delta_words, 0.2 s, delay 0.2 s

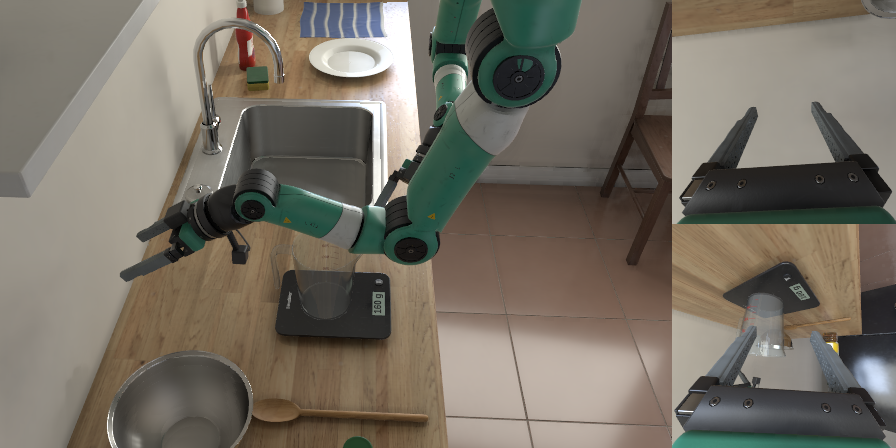R 105 807 894, -50 64 -59, 76 0 -65, 80. L -322 710 731, -84 54 4, -5 0 -100, 80. Camera 1857, 0 66 75, 100 0 0

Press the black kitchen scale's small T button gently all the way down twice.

R right 2 up 14 away 3 tipnear 1 tipleft 1 L right 0
